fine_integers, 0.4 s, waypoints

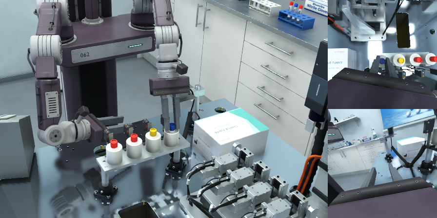R 419 -82 94, -12 97 -20, 99 12 -1, 44. L 621 -16 186, 36 -9 -93, -25 -97 0, 19. Camera 1456 -546 840, -73 44 -52, 49 87 3
41922,-8234,9364,-12647,-14149,-10209,4379,62059,-1604,18593,30134,-3777,5823,1917

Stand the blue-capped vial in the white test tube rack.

41895,-8235,9374,-12643,-14161,-10211,4379,62058,-1617,18404,30135,-3785,5815,3617
